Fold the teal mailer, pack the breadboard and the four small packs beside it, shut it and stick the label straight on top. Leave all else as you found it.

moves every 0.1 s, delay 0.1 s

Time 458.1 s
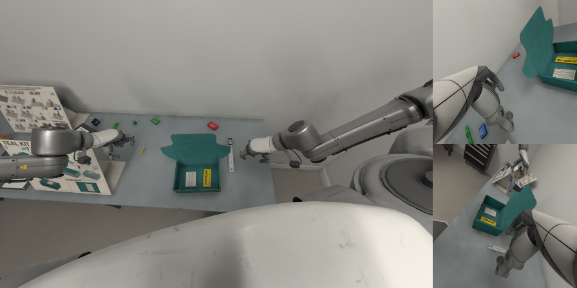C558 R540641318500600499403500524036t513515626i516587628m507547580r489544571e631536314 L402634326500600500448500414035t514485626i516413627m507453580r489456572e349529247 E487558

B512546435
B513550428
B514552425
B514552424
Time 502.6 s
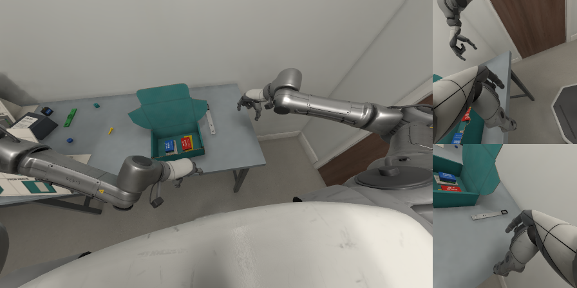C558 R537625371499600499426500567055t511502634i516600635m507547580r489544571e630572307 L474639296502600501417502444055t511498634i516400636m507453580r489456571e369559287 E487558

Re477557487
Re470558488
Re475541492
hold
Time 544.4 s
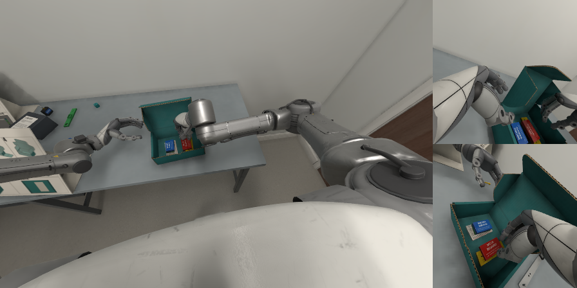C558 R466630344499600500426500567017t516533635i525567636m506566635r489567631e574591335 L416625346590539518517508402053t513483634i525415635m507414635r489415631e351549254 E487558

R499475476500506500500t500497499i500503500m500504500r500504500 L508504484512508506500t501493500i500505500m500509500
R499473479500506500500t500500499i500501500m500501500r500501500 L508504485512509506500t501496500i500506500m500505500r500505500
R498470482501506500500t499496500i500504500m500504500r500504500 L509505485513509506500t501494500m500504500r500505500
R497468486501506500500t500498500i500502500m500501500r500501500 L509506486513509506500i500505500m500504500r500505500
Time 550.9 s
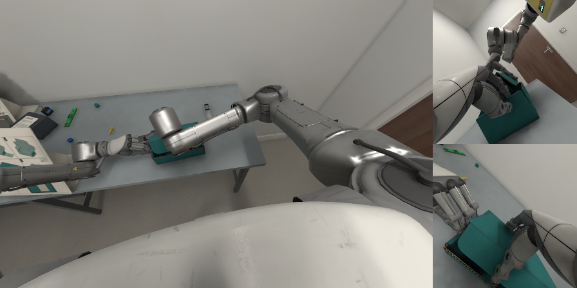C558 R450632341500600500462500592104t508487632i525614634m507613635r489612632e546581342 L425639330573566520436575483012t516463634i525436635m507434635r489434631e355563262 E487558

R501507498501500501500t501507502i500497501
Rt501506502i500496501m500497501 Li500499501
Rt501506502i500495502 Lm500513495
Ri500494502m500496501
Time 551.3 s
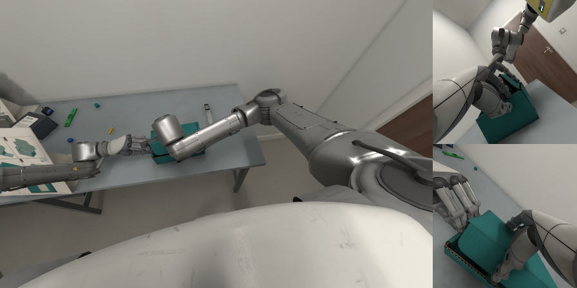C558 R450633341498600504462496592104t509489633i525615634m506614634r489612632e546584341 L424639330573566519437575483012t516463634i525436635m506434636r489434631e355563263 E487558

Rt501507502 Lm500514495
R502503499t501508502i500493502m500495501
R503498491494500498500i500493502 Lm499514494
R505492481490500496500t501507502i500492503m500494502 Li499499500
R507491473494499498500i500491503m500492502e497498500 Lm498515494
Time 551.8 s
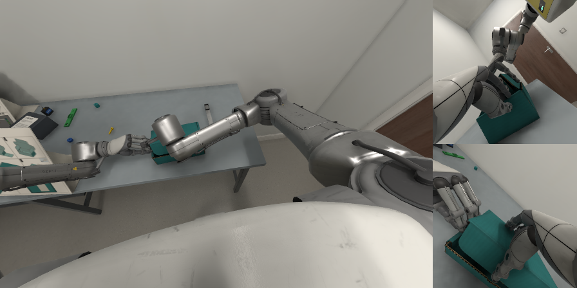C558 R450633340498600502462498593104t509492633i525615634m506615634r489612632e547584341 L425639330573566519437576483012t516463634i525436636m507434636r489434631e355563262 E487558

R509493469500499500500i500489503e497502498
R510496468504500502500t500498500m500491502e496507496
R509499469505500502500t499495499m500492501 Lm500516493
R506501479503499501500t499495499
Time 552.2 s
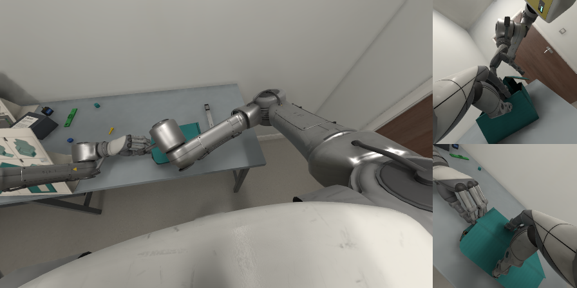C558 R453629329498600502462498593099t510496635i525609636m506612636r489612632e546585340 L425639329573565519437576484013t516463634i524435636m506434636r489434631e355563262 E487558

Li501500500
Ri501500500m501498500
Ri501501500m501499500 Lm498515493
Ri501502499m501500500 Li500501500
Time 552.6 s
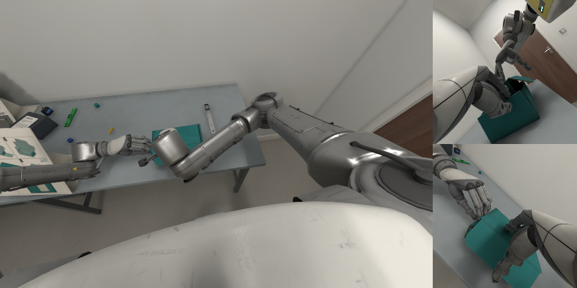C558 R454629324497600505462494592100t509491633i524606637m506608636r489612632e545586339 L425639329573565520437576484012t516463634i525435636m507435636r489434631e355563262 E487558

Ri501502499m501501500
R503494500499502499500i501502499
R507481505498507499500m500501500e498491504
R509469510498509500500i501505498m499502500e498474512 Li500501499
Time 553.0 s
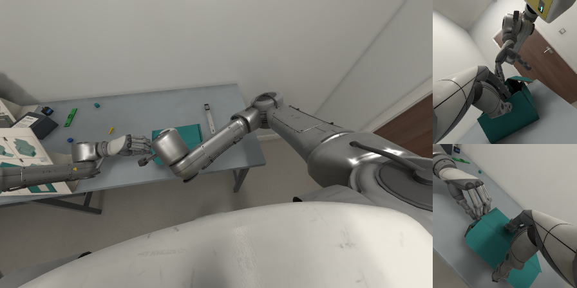C558 R455628324497600505463495593100t509491633i525607636m507609636r489612632e544586339 L425639329573565520437576484012t516463634i525435636m506435636r489434631e355563262 E487558

R505465515499506500500i501507497m499502499e498456518 Lm500515493
R500469517t500503500i500506498m500498499r500498500e498450518
R498478514499501499500t500507502i499502500m500499500r500497500e499456514
R499487511t500511502i499498501m500498501r500495500e500469509
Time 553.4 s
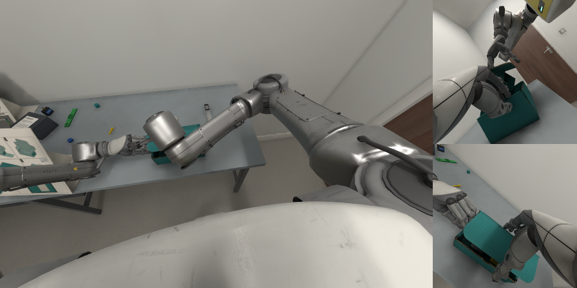C558 R456616330498600503471496596101t509492633i526609636m506610635r489611632e544571345 L425639329573565519437576484011t516463634i525436635m506436635r489434631e355563262 E487558

R499492509500500500500t500511502i499496501m500498501r500495500e502482505
R499495508t500498499i500501500m500497500r500499500 Li499500500
R499496509t499495498i500500498m500495499r500498500 Lm499515494
R499497509t499493498i500497498m500492499r500494500
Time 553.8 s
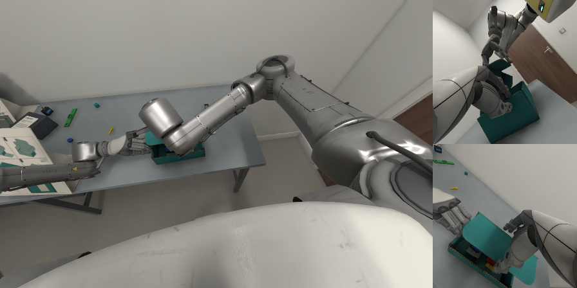C558 R455612334498600503471497596089t510501635i524605637m506607636r489606632e544562348 L425639329573566519437576484012t516463634i525436635m507435635r489434631e355563262 E487558

R498497508i500493499m500490500r500491500 Li500500501
R498497508i500492500m500490500r500490500
R499497508i500491500m500495500r500490500 Li501500500
R499497507i500490500m500495500r500496500
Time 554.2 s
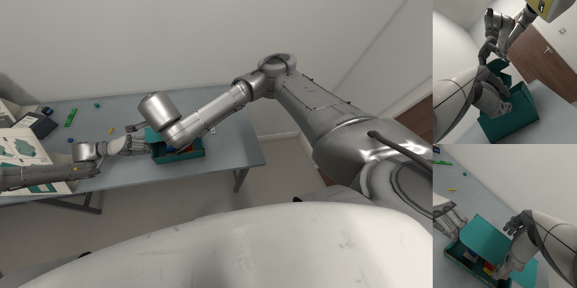C558 R454610337498600503471497596088t509493633i524599635m506596635r489597632e544561348 L425639329573566519437576484012t516463634i524435636m506435635r489434631e355563262 E487558

Ri500496500m500496500r500496500
Rt500505501m500499500r500497500
Rt501516503i500495500m500498500r500496500
R501500500t501529502i500487499m500495499
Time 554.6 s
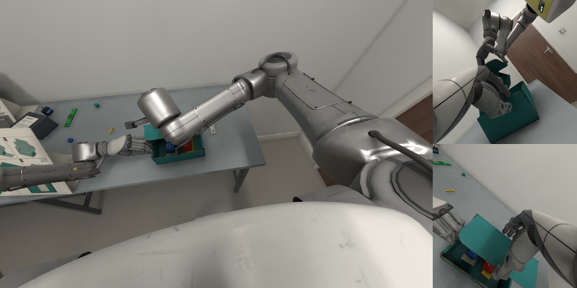C558 R454610339498600503471497596082t509493633i524591635m506591635r489590632e545560348 L425639329573566519437576484012t516463634i525435635m506435635r489434631e355563262 E487558

Rt502538499i499482498m500491499
Rt501535498i499480497
Rt501534497i499477497m500489498r500494499 Li499501500
Rt500532497m500488498
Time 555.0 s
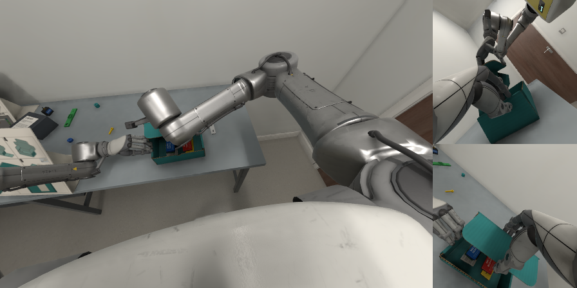C558 R454609339498600503472496596071t511504635i525591635m506590635r489589632e545560348 L425639329573566519437576484012t516463634i525435635m506435635r489434631e355563262 E487558

Rt500530498i499480498m500489498
Rt499525499i499483499m500491499r500496500 Lm500515494
R501500500t499519500i499487499m500493499r500497500
R500499500t500508501i500495500m500497500r500499500
R500497500t500501500i500501500m500501500r500501500
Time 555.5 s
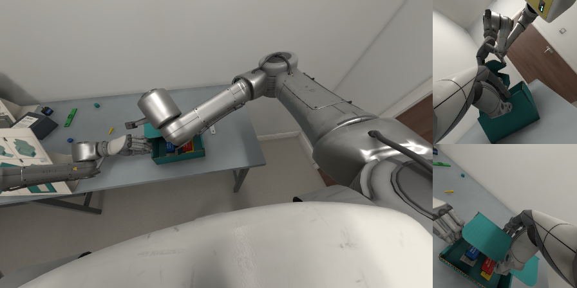C558 R454609339498600504472496596072t511502635i525591635m507590635r489587631e545560348 L425639330573566519437576484012t516463634i524435636m508435635r489434631e355563262 E487558

R502488499493501498500t500501500 Li501501499
R504476498486502496500t500501500
R504474497485502496500t500500501i500501500m500501500r500501500e501481503
R503480497489501497500t500497499i500502500m500503500r500507500e500478503
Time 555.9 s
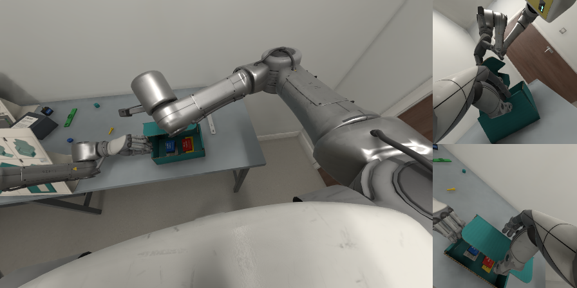C558 R455603338501600491474509596073t511502635i525592635m507591635r489588631e545557349 L425639330573566520437576483012t516463634i525436635m508435635r489434631e355563262 E487558

R502488498494501498500t500501499e499483502
R501495499497501499500t501505499i499500500m500501500r500503500e500492501 Li499500500
R500499499t501509500i500496500m500496500r500496500 Lm498516494
R501500498t501506500i500499500m499500500 Li499500501
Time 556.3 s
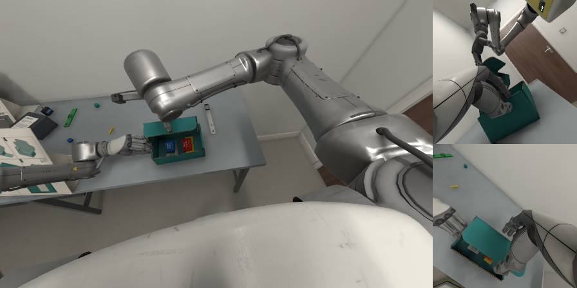C558 R455599337504598483475518595072t511505634i525593635m507593635r489594631e545551350 L425639330573566520437576483012t516463634i525436635m508435635r489434631e355563262 E487558

R501500498t500507500i500495500m500497500
Rt500499500i500499500m500499500 Lm498516494
Rt500502500i500499500m500498500 Li501500500
Rt500507500i500497500m500498500
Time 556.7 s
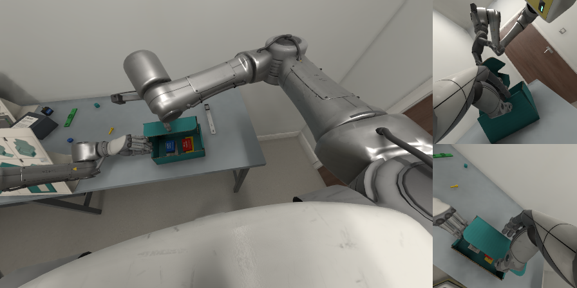C558 R455599337504598483475518595064t512510634i525589635m506590635r489590631e545551350 L425639329573565519437576484012t516463634i524436636m506435636r489434631e355563262 E487558

Rt500500499i500499500m500499500
Rt500500499
Rt500498500i500502500 Li500500499
Ri500501500
hold
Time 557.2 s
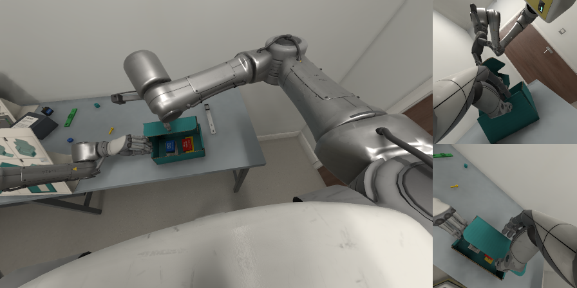C558 R455599337504598483475518595061t512512634i525589635m506589635r489590631e545551350 L425639329573565519437576484012t516463634i525436635m506435636r489434631e355563262 E487558

R500501501
hold
R500500500 Li500500501m500515493
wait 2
R499505511496499499500
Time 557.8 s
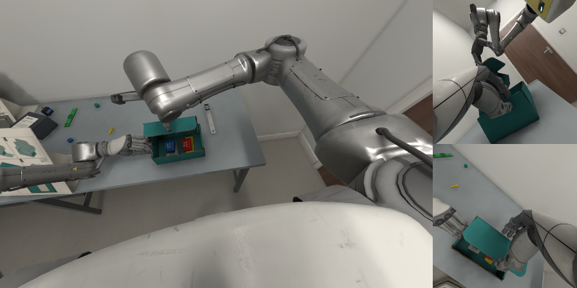C558 R455599337504598483475518595061t512512634i525589635m506589635r489590631e545551350 L425639329573565519437576484012t516463634i525435636m506435635r489434631e355563262 E487558

R498512520493499498500
R500519514493499498500
R502524498
R503525487504500501500 L501506499i499500499
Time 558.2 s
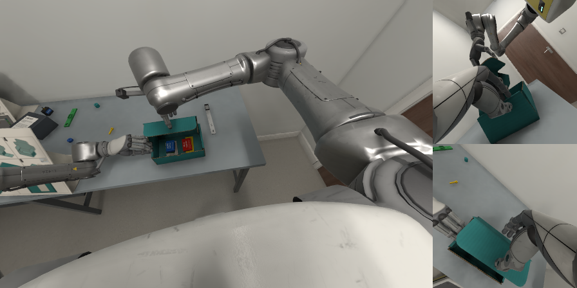C558 R454604342507597475475526593061t512512634i525589635m506589635r489590631e546553349 L425639329573565519437576484012t516463634i525435636m507435635r489434631e355563262 E487558

R504524483511500503500
R505523483516500505500t500501500
R504522485518500505500
R503523489519500505500t500502500 Li501500501m499514494
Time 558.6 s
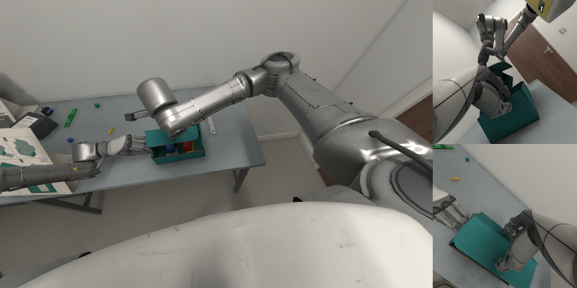C558 R455614337503599488474512596062t512511634i525589635m506589635r489590631e546561348 L425639329573565520437576484012t516463634i524436635m506436635r489434631e355563262 E487558

R502525494519500505500e492517495
R501526499517500505500t501503500e492517494
R501525503515500504500t501504500e494517494
R501517504509500503500e497511496 Lm500514494
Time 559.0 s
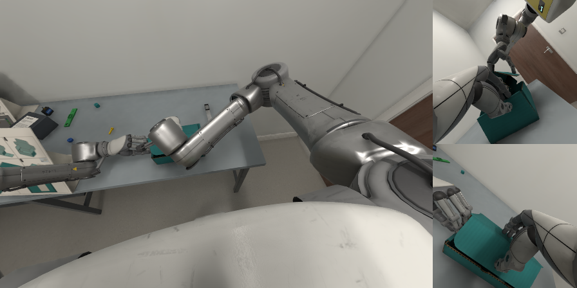C558 R456624335496599514474485595064t512510634i525589635m506589635r489590631e542568346 L425639330573566520437576484012t516463634i525435636m506435635r489434631e355563263 E487558

Rt500505500i500498500m500499500r500497500
Rt501509500i500496500m500498500r500494500 Li499500499
R501501501t501509500
Rt500509500m500497500
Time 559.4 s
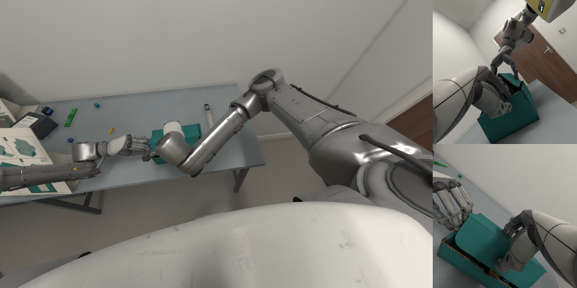C558 R455628336493597522474477594063t512510634i525589635m506589635r489587631e541571345 L425639330573565520437576484012t516463634i525435636m506436635r489434631e355563263 E487558

Rt500507500
Rt500505500m500498500
Rt500504500i500498500
R501504500501500500500t500502500i500499500m500499500 Li501500501
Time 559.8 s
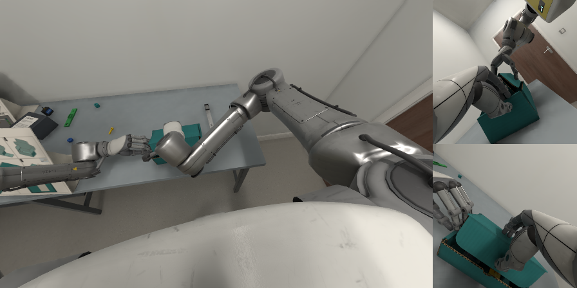C558 R456628336493597523474476594061t512511634i525588635m506589635r489584631e541571345 L425639330573565520437576484012t516463634i524435635m506435635r489434631e355563262 E487558

R501511496504500500500t500502500
R501514496501500500500t500503500 Lm500514495
R500511499493500498500t500507500i500498500m500498500
R500505502485500496500t501509500i500497500e508494503
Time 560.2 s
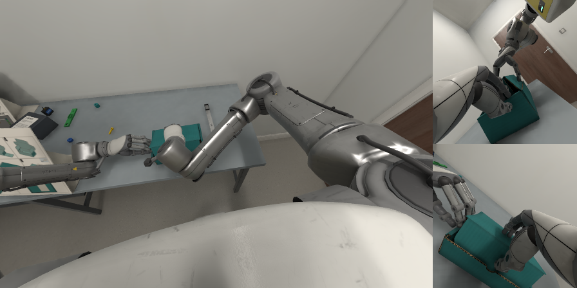C558 R456631334492596525474474593063t512510634i525588635m506590635r489584631e540574344 L425639330573565520437576484012t516463634i525435636m506435635r489434631e355563263 E487558

R500501503481500495500t500508499e510489505
R500496503480500495500t500505499i500497500m500497500r500499500
R501493502481500495500i500498500r500498500 Lm499514494
R501494500484500496500t500502500i500498500m500498500
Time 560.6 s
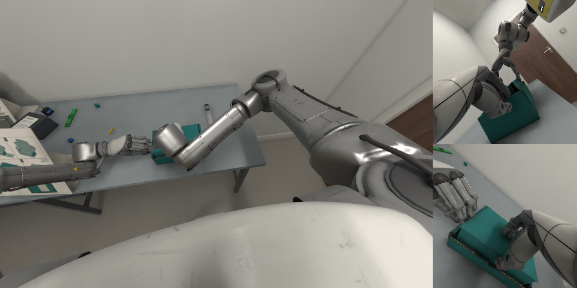C558 R456632334499600502473498596057t513514634i525587635m506588635r489584631e544571345 L425639330573565520437576484012t516463634i525435636m507435636r489434631e355563262 E487558

Rt500499500i500501500m500502500r500502500 Lm499514493
R501499499497500499500i500501500m500501500r500506500
Rt499496500i500502500m500502500r500507500 Li499501499
hold
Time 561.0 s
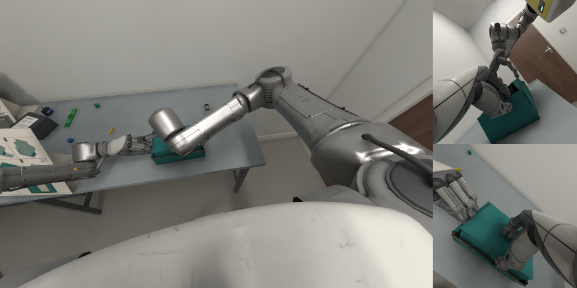C558 R456630333503599488473513596057t513515634i525588635m506588635r489585632e545569346 L425639329573566520437576483012t516463634i525435636m507435635r489434631e355563262 E487558

Ri500502500
hold
L501501499
L500490498m499515495
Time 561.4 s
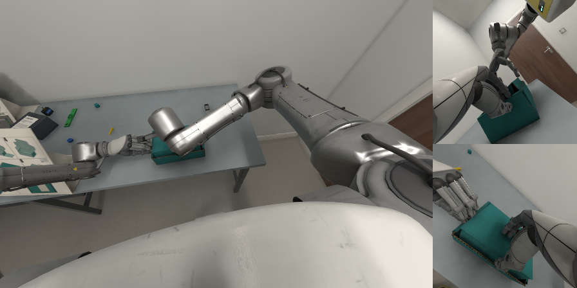C558 R456630333503599488473513596061t512512634i525589635m506589635r489590631e545569346 L425639329573566520436575483012t516463634i524435635m507435635r489434631e355563262 E487558

L500476498m499514495
L501463499m499500500
R501502498501499500500 L503464499m500489504
R502508497 L503479499m500488505
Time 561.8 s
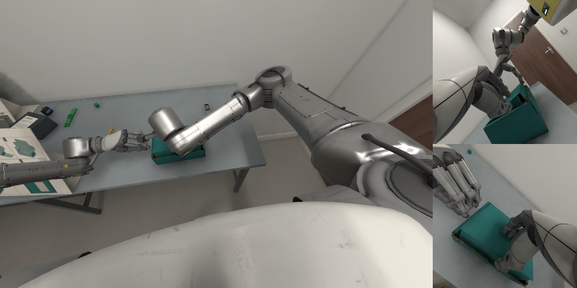C558 R456630333503599488473513596061t512512634i525590635m506589635r489590631e546569345 L425629329572567519436574483006t516463634i524436635m506446631r489434631e353556259 E487558

R501511497501500501500
hold
hold
Ri501500500
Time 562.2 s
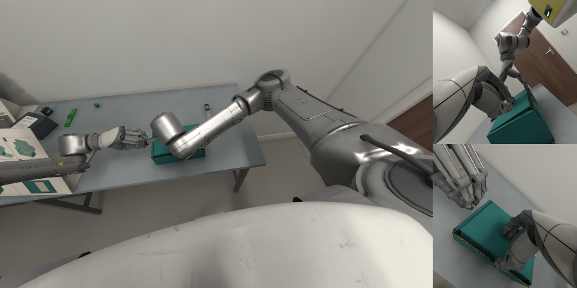C558 R456633333502599489473511596061t512512634i524590635m506589635r489590631e545571345 L425626329572567519436574483011t516463634i524436635m506436635r489434631e352553257 E487558

hold
R502503498501500500500
R502508497
R502510497501500500500
Ri500498500
